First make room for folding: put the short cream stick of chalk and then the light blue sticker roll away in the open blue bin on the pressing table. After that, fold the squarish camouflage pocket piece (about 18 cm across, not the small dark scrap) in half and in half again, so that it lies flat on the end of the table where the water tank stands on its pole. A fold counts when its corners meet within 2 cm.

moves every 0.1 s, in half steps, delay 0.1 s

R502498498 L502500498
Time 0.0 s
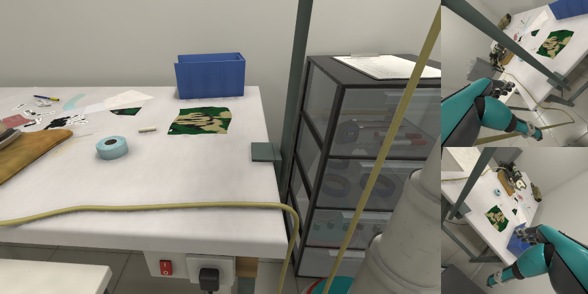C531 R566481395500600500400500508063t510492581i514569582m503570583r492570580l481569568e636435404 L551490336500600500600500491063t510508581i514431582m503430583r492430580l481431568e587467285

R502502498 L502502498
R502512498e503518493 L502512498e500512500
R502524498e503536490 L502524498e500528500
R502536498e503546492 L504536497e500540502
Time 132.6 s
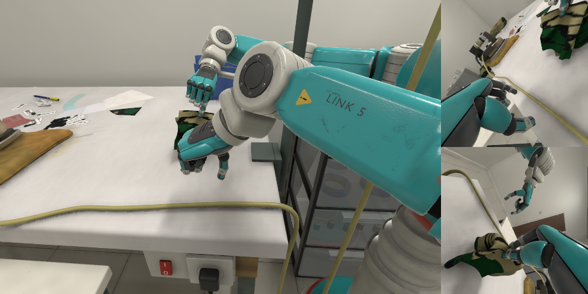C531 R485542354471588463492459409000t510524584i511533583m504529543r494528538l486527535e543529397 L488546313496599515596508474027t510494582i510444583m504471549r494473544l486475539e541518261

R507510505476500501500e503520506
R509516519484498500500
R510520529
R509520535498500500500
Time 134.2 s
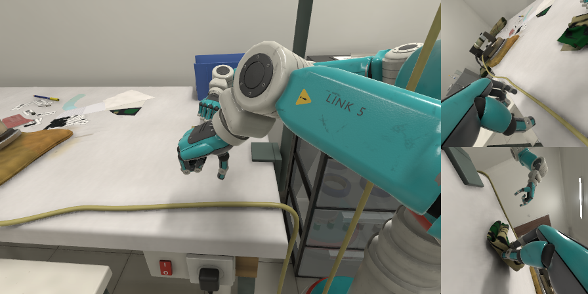C531 R487562375471584454493450413000t510524584i511533583m504529543r494528538l486527535e548539401 L488546313496599515596508474027t510494582i510444583m504471549r494473544l486475539e541518261

hold
R506498499
hold
Ri502488495
Rt501510497i501494497m500500501r500500501
Rt500499499i499505500m500500504r500498502l500500502
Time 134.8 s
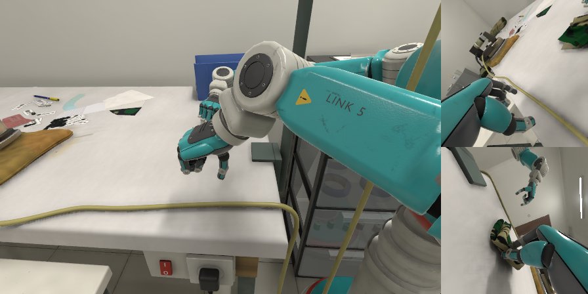C531 R487562375471584454493451413000t510525584i511534583m504529543r494528538l486527535e548539401 L488546313496599515596508474027t510494582i510444583m504471549r494473544l486475539e541518261

Rt500491499i498512500m500499505r500498504l500499502
Rt500489499i499513500m500500504r500499504
Rt500490499l500500501
Rt500495499i500504500m500500501r500500502l500500503
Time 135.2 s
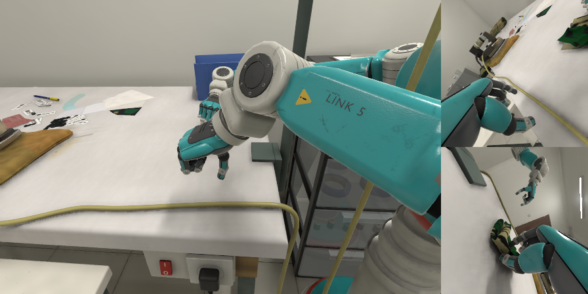C531 R487562375471584454493451413012t510516582i510546583m504529548r494527542l486526537e548539401 L488546313496599515596508474027t510494582i510444583m504471549r494473544l486475539e541518261

Rt500499500
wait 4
Rt501499500
R505498495
hold
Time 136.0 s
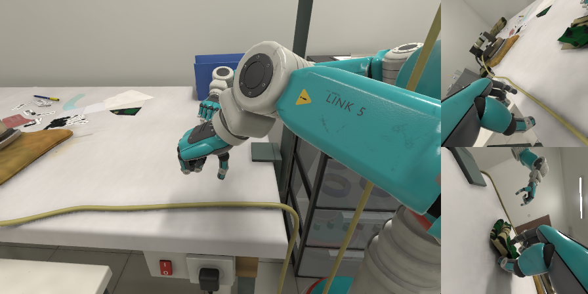C531 R487562375471584454493451413013t510515582i510547583m504528549r494526543l486526540e548539401 L488546313496599515596508474027t510494582i510444583m504471549r494473544l486475539e541518261

hold
hold
R506496501
R507494503t501499499
R507492507
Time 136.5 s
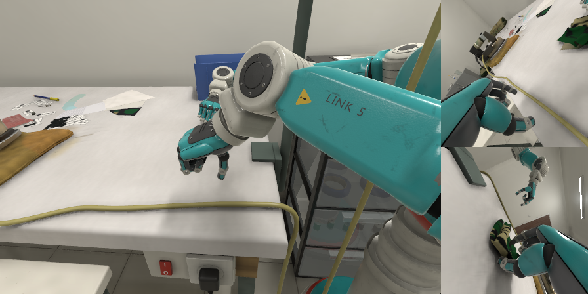C531 R487562375471584454493451413013t510515582i510547583m504528549r494526543l486526540e548539401 L488546313496599515596508474027t510494582i510444583m504471549r494473544l486475539e541518261

R508490511502500500500t499500500
R508488513504500499500
R506484513508500499500
R506478513514500500500
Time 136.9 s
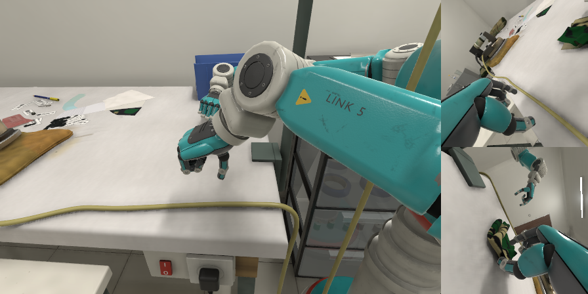C531 R487560378471585456492452412014t510514582i510547583m504528549r494526543l486526540e548537402 L488546313496599515596508474027t510494582i510444583m504471549r494473544l486475539e541518261

R508474511520500499500
R509470507524500499500
R508466503526500498500
R506464499528500498500
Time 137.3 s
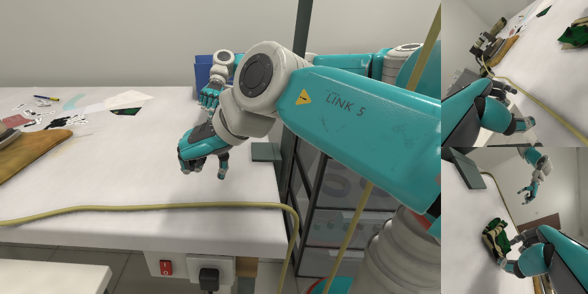C531 R488555381472591470492466406013t510514582i510547583m504528549r494526543l486526540e548532403 L488546313496599515596508474027t510494582i510444583m504471549r494473544l486475539e541518261

R504466497530502498500
R505478495520502497500
R506492497
hold
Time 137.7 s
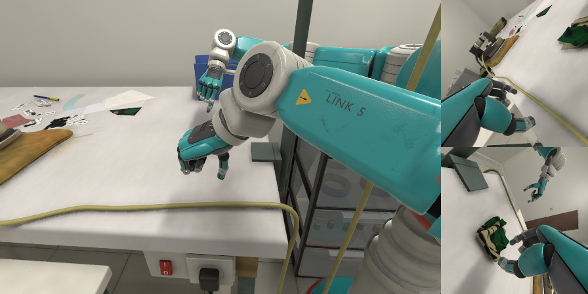C531 R488549381473595486491483402013t510514582i510547583m504528549r494526543l486526540e548528403 L488546313496599515596508474027t510494582i510444583m504471549r494473544l486475539e541518261

hold
L501500506503512508500t500494500i500505500
L502502512506526515500t500488500i500511500
L500504516509530519500t500488500i500511500
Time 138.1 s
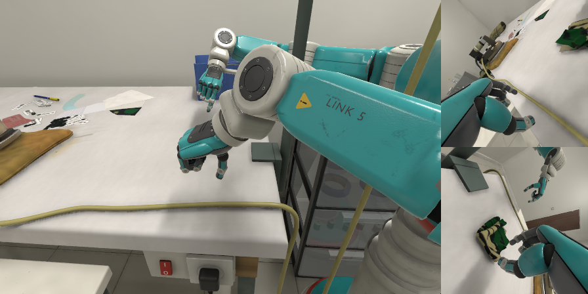C531 R488549381473595485491482402013t510514582i510547583m504528549r494526543l486526540e548528403 L488546315492598518593513466020t510490582i510449583m504471549r494473544l486475539e541519260

L500504516509530521500t500489500i500512500
L500504514509530521500t500496499i500506499e499510496
Re495492495 L500504514509530521500t500492498i501511497m500500498r500500498l501499499
L500504514509530521500t500501500i500503500m500500501r499500500l501500500
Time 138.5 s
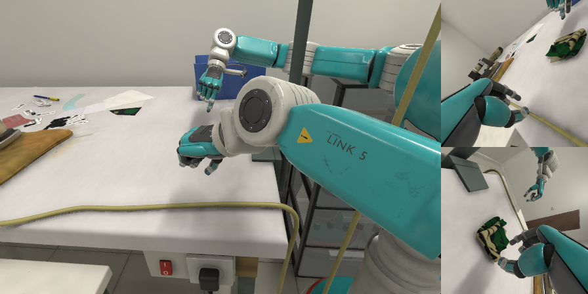C531 R488549381474595485491482402013t510514582i510547583m504528549r494526543l486526540e548527403 L487547318483595527580530447004t510480581i510460582m504471549r494473543l486474539e542522258

L500504514507530521500t500496499i501506499m500500499r500500499
L500506514507530521500t500500501i500497501m500500501r500500501l500500501
L500508514509530519500t500497499i500502499
L500512514509530519500t500501501i499496501
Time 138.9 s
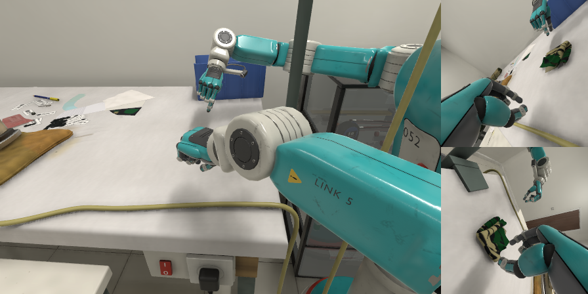C531 R488549381473595485491482402013t510514582i510547583m504528549r494526543l486526540e548527403 L486548322476590537561544434000t510477581i511463582m504471549r494473543l486474539e542526258

L500516516509530521500
L500518516509530521500
L500518516507532521500
L500518514507532521500
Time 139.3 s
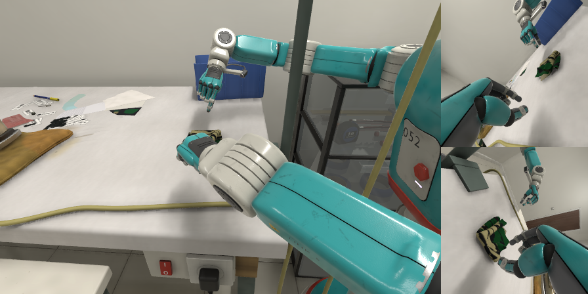C531 R488549381473595485491482402013t510514582i510547583m504528549r494526543l486526540e548527403 L485553326473582550534557425003t510478582i510460583m504471549r494473544l486474539e541536260

L500518514509532521500
L498520516509530521500
L498520516507530521500
L500518514507530523500
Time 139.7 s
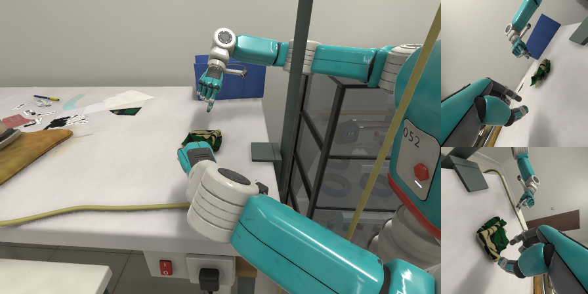C531 R488549381473595485491482402013t510514582i510547583m504528549r494526543l486526540e548527403 L484557329474575561507565424003t510478582i510460583m504471549r494473544l486474539e539545268

L500516512507528521500
L501510508506518513500
hold
hold
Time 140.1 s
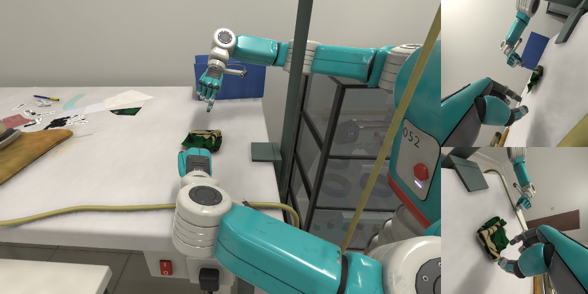C531 R488549381473595485491482402013t510514582i510547583m504528549r494526543l486526540e548527403 L484559331475570567494567426003t510478582i510460583m504471549r494473544l486474539e537548273

L504498499
R505500495500502500500t500495500i500505500
R504500487499514494500
R503502479498526488500
R504502475498534486500
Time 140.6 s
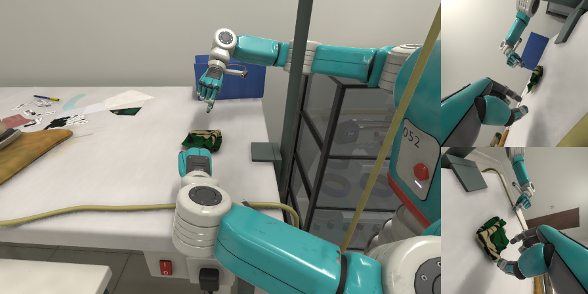C531 R488550380475596487484483403019t509511582i510551583m504528549r494526543l486526540e549527405 L484559331475570566494567426003t510478582i510460583m504471549r494473544l486474539e537548273

R504502475498536486500
R504502475496536486500
R502502475496536486500
R502502475498534486500
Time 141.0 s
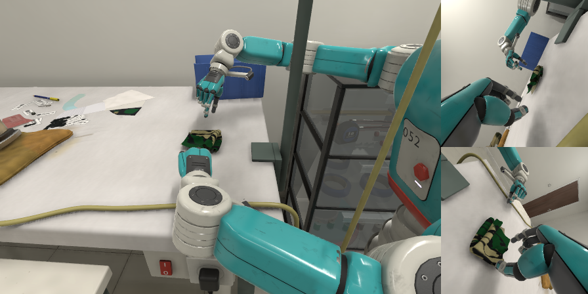C531 R488550375483598490457484411021t509510582i510552583m504528549r494526543l486526540e551527407 L484559331475570566494567426003t510478582i510460583m504471549r494473544l486474539e537548273

R502500475498534484500
R502502475498536484500
R502502475498536486500
R502502475496536486500
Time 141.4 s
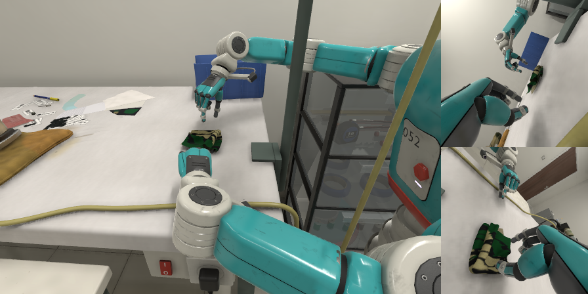C531 R488551369493599493431490428021t509510582i510552583m504528549r494526543l486526540e551525406 L484559331475570566494567426003t510478582i510460583m504471549r494473544l486474539e537548273

R502502475496536486500e492484489
R502502475498536486500
R503504477498534486500
R503510479496530488500
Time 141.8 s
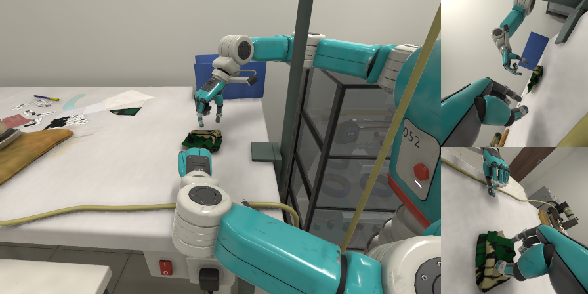C531 R488552365500600492416496446021t509510582i510552583m504528549r494526543l486526540e549521404 L484559331475570566494567426003t510478582i510460583m504471549r494473544l486474539e537548273

R504514483497526490500
R502520488497518494500
R503526490497512496500
R505528489496512499500
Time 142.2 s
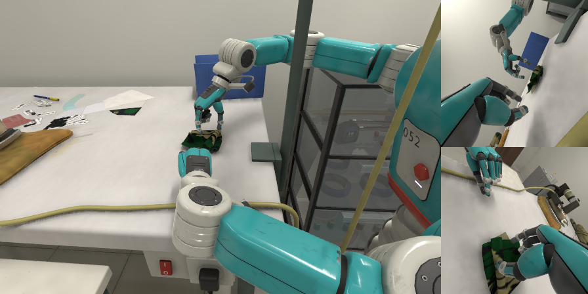C531 R488556361504599489408500461021t509510582i510552583m504528549r494526543l486526540e548522403 L484559331475570566494567426003t510478582i510460583m504471549r494473544l486474539e537548273

R505528491496510499500
R503518495498506500500
hold
hold
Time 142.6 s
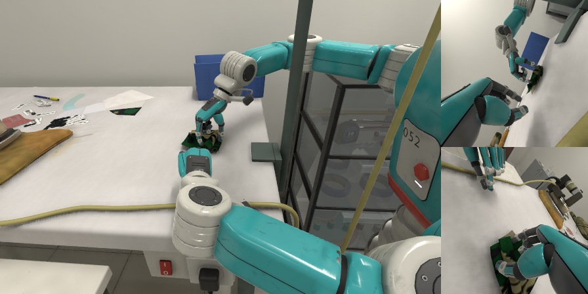C531 R488561360504599487406500467021t509510582i510552583m504528549r494526543l486526540e548524403 L484559331475570566494567426003t510478582i510460583m504471549r494473544l486474539e537548273

hold
hold
hold
R502498500
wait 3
R502500502t500506500i500495500
R502502502
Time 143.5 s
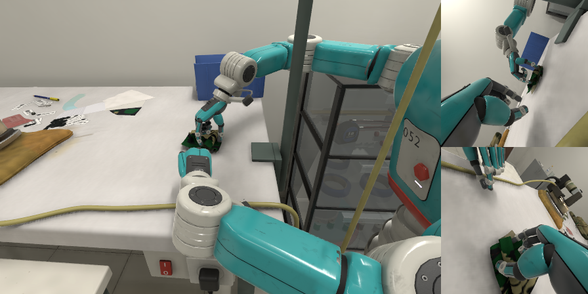C531 R488561360504599487406500467017t509512582i510550583m504528549r494526543l486526540e548524402 L484559331475570566494567426003t510478582i510460583m504471549r494473544l486474539e537548273

Ri500495500
Rt500505500i500494500
Rt500505500i500494500
Rt500505500i500494500
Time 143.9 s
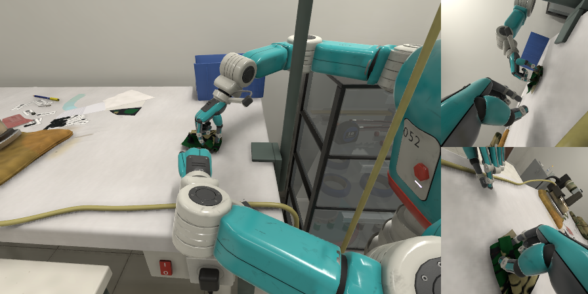C531 R488561360504599487406500467009t510517582i510544583m504528549r494526543l486526540e548524402 L484559331475570566494567426003t510478582i510460583m504471549r494473544l486474539e537548273

Rt500505500i500494500
Rt501505500i501494500
Rt500505500i501494500
Rt500505500i501494499
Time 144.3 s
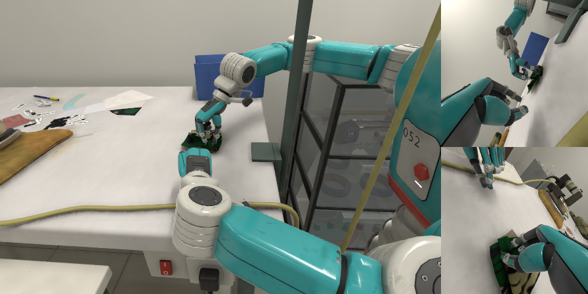C531 R488561360504599487406500467000t510523582i511537583m504528549r494526543l486526540e548524402 L484559331475570566494567426003t510478582i510460583m504471549r494473544l486474539e537548273

Rt500505500i501494499
Rt500506500i501494499
Rt500507500
Rt500508499
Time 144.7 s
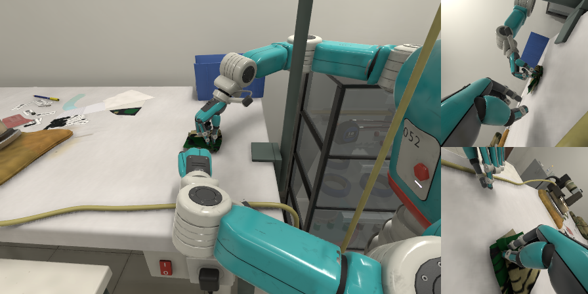C531 R488561360504599487406500467000t510526583i511535583m504528549r494526543l486526540e548524402 L484559331475570566494567426003t510478582i510460583m504471549r494473544l486474539e537548273

hold
Rt501508498i500496499
Rt501513496i501491497m500500499r500500499l500500499
Rt502515495i502488496m500500498r500500498l501500498
hold
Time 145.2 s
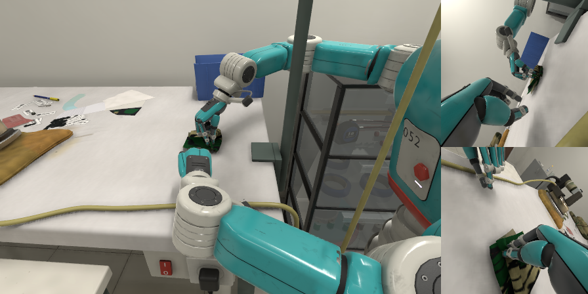C531 R488561360504599487406500467000t509527583i511536583m504529548r494526543l486526539e548524402 L484559331475570566494567426003t510478582i510460583m504471549r494473544l486474539e537548273

Rt501515495m500500498r500500498
Rm500500498r500500498l500500498
Rm500500498
Rt504511496m500500498r500500498
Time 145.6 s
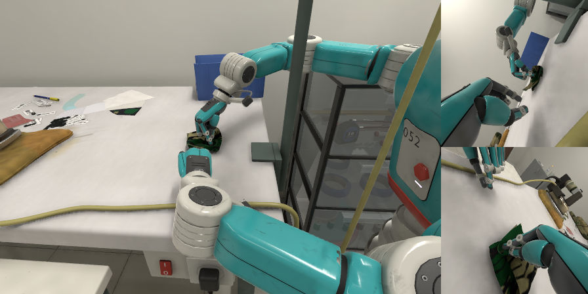C531 R488561360504599487406500467000t507533582i516531582m504530546r494526540l486526537e548524402 L484559331475570566494567426003t510478582i510460583m504471549r494473544l486474539e537548273

Ri496492496l500500498
Rm500500498
Rr500501499
Rl500501499
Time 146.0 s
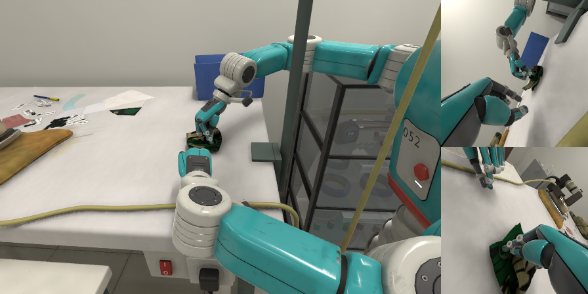C531 R488561360504599487406500467000t507535581i515528581m504531545r494526539l486526535e548524402 L484559331475570566494567426003t510478582i510460583m504471549r494473544l486474539e537548273

hold
Rr499501499
R508496501
R512494502
R517494504
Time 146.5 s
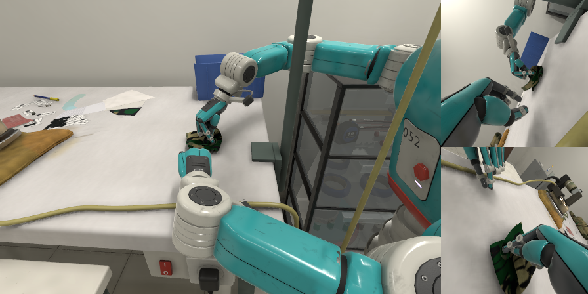C531 R489560361504599487406500467000t507536580i515528581m504532545r493528538l486527534e548524403 L484559331475570566494567426003t510478582i510460583m504471549r494473544l486474539e537548273

R519496503
R516496502
R514498502m500499499
Rt504503499i498497499m500499500r500500501l500500501
